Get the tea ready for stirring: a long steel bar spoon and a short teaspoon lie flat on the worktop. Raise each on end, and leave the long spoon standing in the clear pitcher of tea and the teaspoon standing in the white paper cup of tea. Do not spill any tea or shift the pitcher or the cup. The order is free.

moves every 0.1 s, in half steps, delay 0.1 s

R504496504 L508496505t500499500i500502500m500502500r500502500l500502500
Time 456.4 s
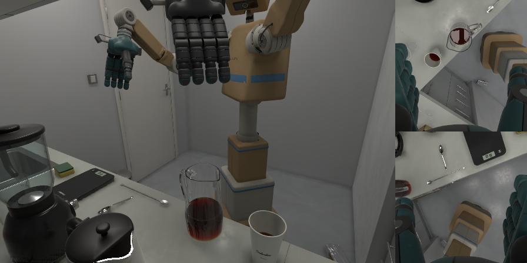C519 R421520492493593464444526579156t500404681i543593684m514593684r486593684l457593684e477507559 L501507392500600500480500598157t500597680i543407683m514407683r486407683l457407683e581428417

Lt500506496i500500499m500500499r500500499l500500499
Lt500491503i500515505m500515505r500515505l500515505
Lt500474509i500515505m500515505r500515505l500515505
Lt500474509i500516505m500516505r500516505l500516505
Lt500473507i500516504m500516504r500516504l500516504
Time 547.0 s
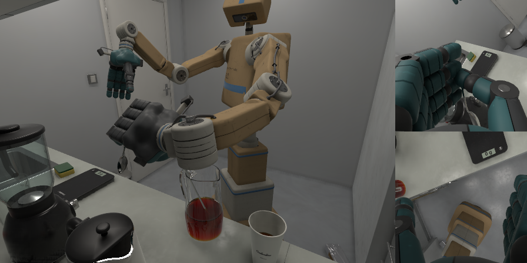C519 R421532492493593464444526579156t500404681i543593684m514593684r486593684l457593684e477520560 L460541389438514577555577531000t500501673i543490682m514490682r486490682l457490682e551525405

L594468461528492503500i500503498m500503498r500503498l500503498
L598480463526492501500
L602492468526490501500
L603502474524490498500i500508497m500508497r500509497l500508497
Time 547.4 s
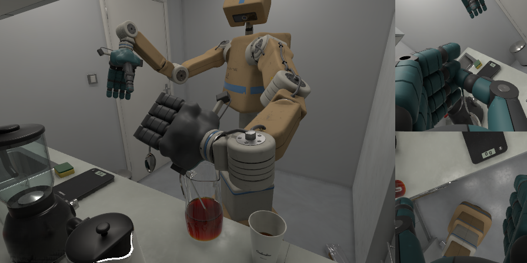C519 R421532492493593464444526579156t500404681i543593684m514593684r486593684l457593684e477520560 L479536378433498574553569549000t500500672i543488682m514488682r486488682l457488682e562524402

L603510474524488496500i500512496m500512496r500512496l500512496
L603516476522486496500i500512495m500512495r500512495l500512495
L604522480522486496500i500513494m500513494r500513494l500513494
L604526482523484494500i500514494m500514494r500514494l500514494
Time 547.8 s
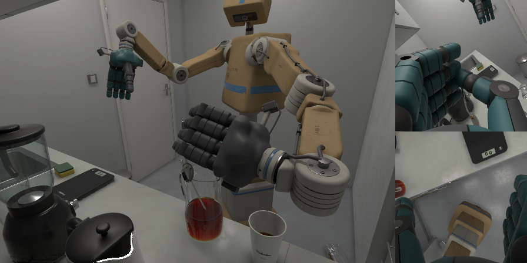C519 R421532492493593464444526579156t500404681i543593684m514593684r486593684l457593684e476520560 L503540368425486565548556567000t500501673i543489682m514489682r486489682l457489682e582526401

L602528484521482494500
L602530486521480494500
L600530488521480492500
L599532490521478492500
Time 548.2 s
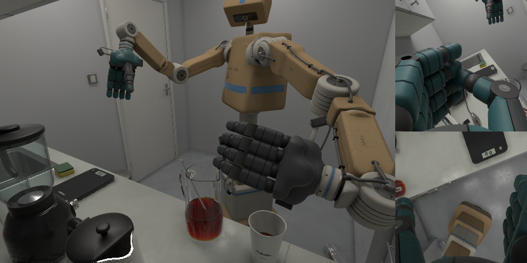C519 R421532492493593464444526579156t500404681i543593684m514593684r486593684l457593684e476519560 L524548363415482550540541582000t500501673i543490682m514490682r486490682l457490682e601527404

L597532489521478492500
L587528494519480492500
L571524497515484493500
L546520500509490495500
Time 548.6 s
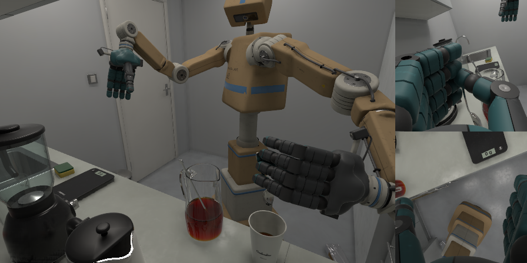C519 R421532492493593464444526579156t500404681i543593684m514593684r486593684l457593684e476519560 L542555359408481534528527592000t500501673i543490682m514490682r486490682l457491682e615526409

L524520502504494496500
L510514505
hold
L501494508500500500500
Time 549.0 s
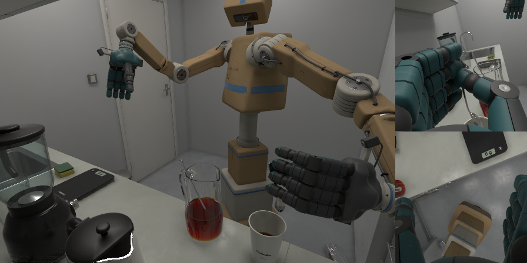C519 R421532492493593464444526579156t500404681i543593684m514593684r486593684l457593684e476519560 L545559358407482531526524593000t500501673i543490682m514490682r486490682l457491682e615528410

hold
hold
L489498507498500502500
L477506506494498501500
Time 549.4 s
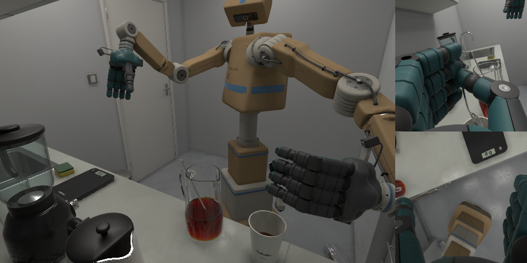C519 R421532492493593464444526579156t500404681i543593684m514593684r486593684l457593684e476519560 L546559358407482531526524593000t500501673i543490682m514490682r486490682l457491682e616528410

L473516513486492501500
L476524522478488502500
L485528529474486501500
L491530529474486501500
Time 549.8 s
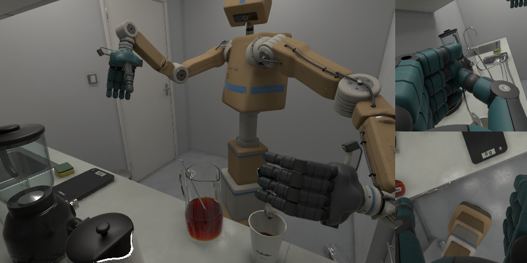C519 R421532492493593464444526579156t500404681i543593684m514593684r486593684l457593684e476519560 L539566361405484526519538591000t500501673i543490682m514490682r486490682l457491682e619529412

L497532530474488501500
L499534530474488501500
L501540530474486501500
L505544529476488502500
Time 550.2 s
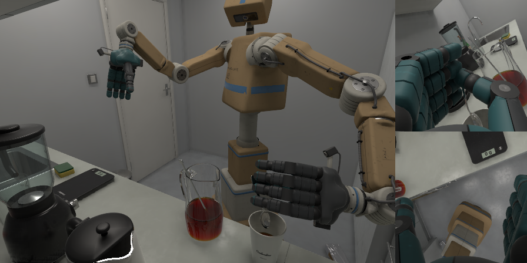C519 R421532492493593464444526579156t500404681i543593684m514593684r486593684l457593684e476519560 L538574367403487519509555583000t500501673i543490682m514490682r486490682l457491682e625530416

L514548525482492500500
L518550522486494499500
L521540516
L519530510
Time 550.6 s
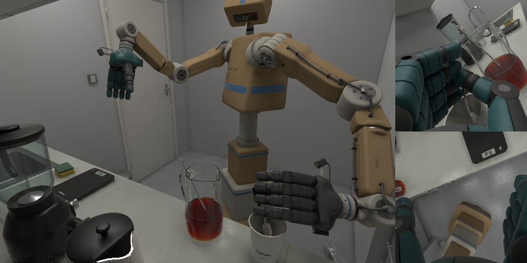C519 R421532492493593464444526579156t500404681i543593684m514593684r486593684l457593684e476519560 L541584371402488515504564577000t500501673i543490682m514490682r486490682l457491682e626536420

L515520508500500500500
L511512507
L507502507
hold
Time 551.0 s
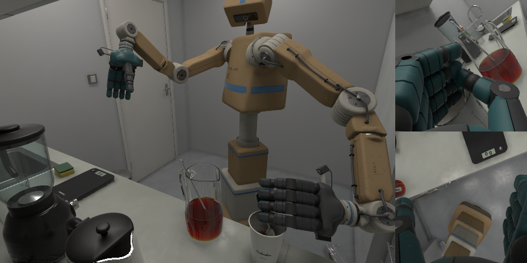C519 R421532492493593464444526579156t500404681i543593684m514593684r486593684l457593684e476519560 L544589371402488515504564577000t500501673i543490682m514490682r486490682l457491682e624541422

hold
hold
hold
hold
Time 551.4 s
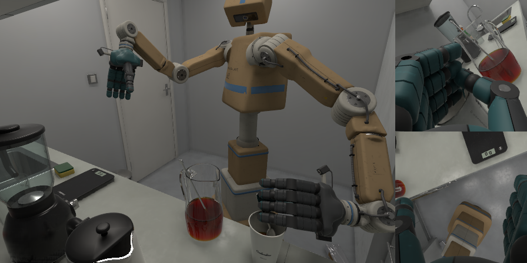C519 R421532492493593464444526579156t500404681i543593684m514593684r486593684l457593684e476519560 L544589372402488515504564577000t500501673i543490682m514490682r486490682l457491682e624541422

L502494502
hold
hold
hold
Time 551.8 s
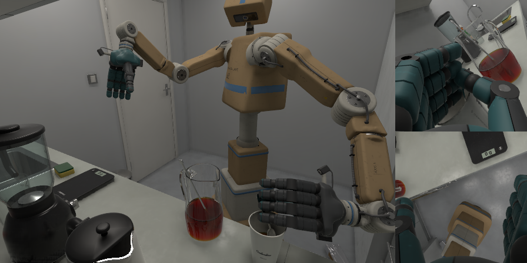C519 R421532492493593464444526579156t500404681i543593684m514593684r486593684l457593684e476519560 L544589371402488515504564577000t500501673i543490682m514490682r486490682l457491682e624541422

Lt500509505i500494499m500494499r500494499l500494499
Lt500514507
Lt500510506i500494499m500494499r500494499l500494499
Lt500502502i500491501m500491501r500491501l500491501
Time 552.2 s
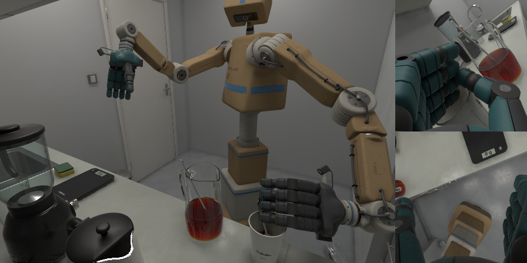C519 R421532492493593464444526579156t500404681i543593684m514593684r486593684l457593684e476519560 L544589371402488515504564577000t500507676i543486681m514486681r486486681l457486681e624541422

Lt500495498i500489502m500489502r500489502l500489502
Lt500493497i500490502m500490502r500490502l500490502
hold
Lt500496498
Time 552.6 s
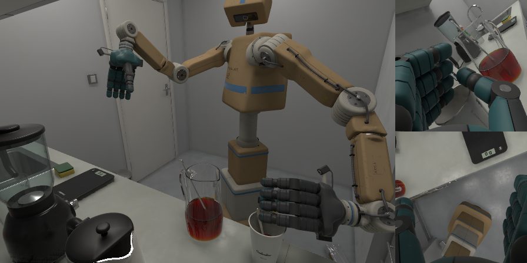C519 R421532492493593464444526579156t500404681i543593684m514593684r486593684l457593684e476519560 L544589371402488515504564577005t500505676i543475683m514475683r486475683l457475683e624541422

hold
Li500499500m500499500r500499500l500499500
hold
hold
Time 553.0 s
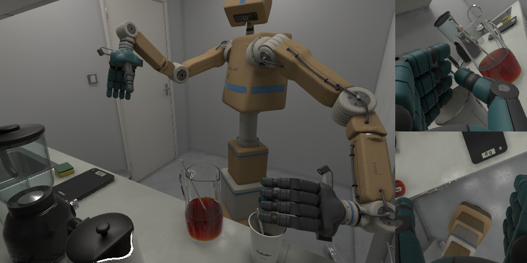C519 R421532492493593464444526579156t500404681i543593684m514593684r486593684l457593684e476519560 L544589371402488515504564577004t500503675i543473683m514473683r486473683l457473683e624541422

L512488501
L524482500
L540474498
L553468497
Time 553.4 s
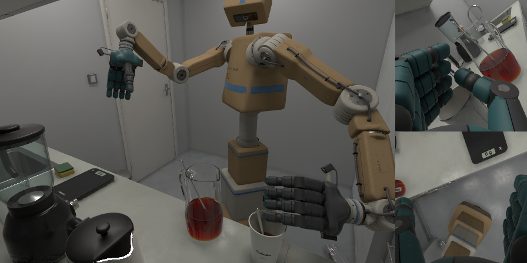C519 R421532492493593464444526579156t500404681i543593684m514593684r486593684l457593684e476519560 L548586370402488515504564577004t500503674i543473683m514473683r486473683l457473683e627538421

L559466496
L561462494
L566456484
L571450475
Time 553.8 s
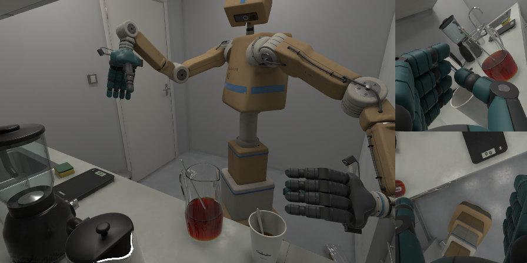C519 R421532492493593464444526579156t500404681i543593684m514593684r486593684l457593684e476519560 L560580368402489515504564577004t500503674i543473683m514473683r486473683l457473683e630533421

L565456474
L548462477
L534470483
L523478490
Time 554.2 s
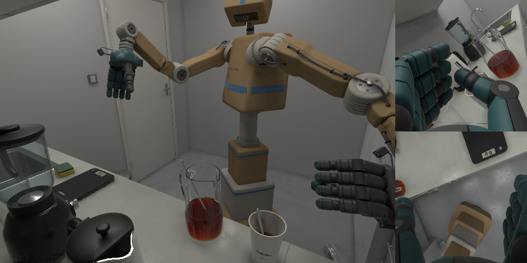C519 R421532492493593464444526579156t500404681i543593684m514593684r486593684l457593684e476519560 L573572362402489515505564577004t500503674i543473683m514473683r486473683l457473683e630530419

L510486499
hold
hold
hold
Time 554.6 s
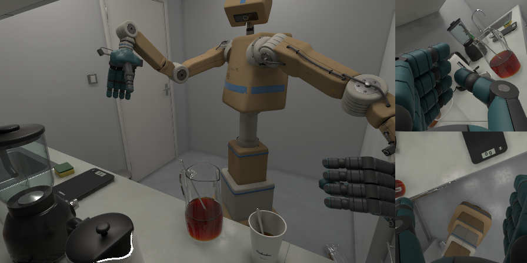C519 R421532492493593464444526579156t500404681i543593684m514593684r486593684l457593684e476519560 L575571360402488515504564577004t500503674i543473683m514473683r486473683l457473683e627531418

hold
hold
hold
hold
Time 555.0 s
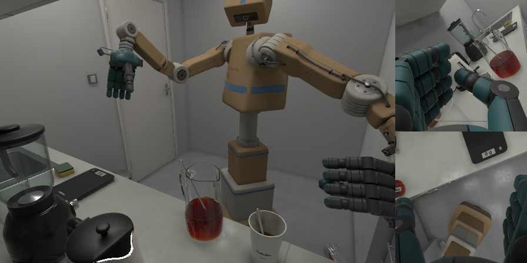C519 R421532492493593464444526579156t500404681i543593684m514593684r486593684l457593684e476519560 L575571360402488515504564577004t500503674i543473683m514473683r486473683l457473683e627531418

hold
hold
hold
hold
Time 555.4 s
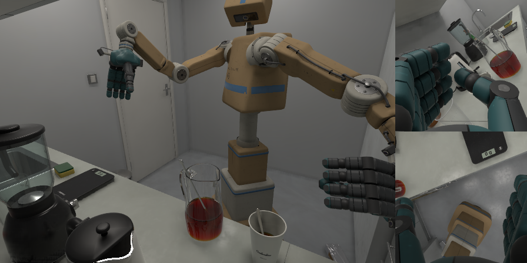C519 R421532492493593464444526579156t500404681i543593684m514593684r486593684l457593684e476519560 L575571360402488515504564577004t500503674i543473683m514473683r486473683l457473683e627531418

hold
hold
hold
hold
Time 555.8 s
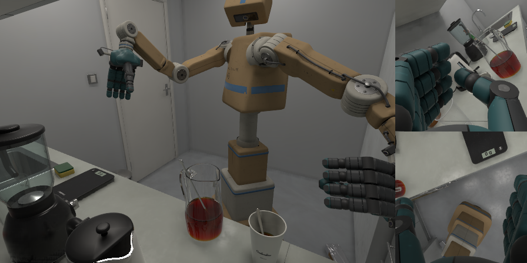C519 R421532492493593464444526579156t500404681i543593684m514593684r486593684l457593684e476519560 L575571360402488515504564577004t500503674i543473683m514473683r486473683l457473683e627531418

done
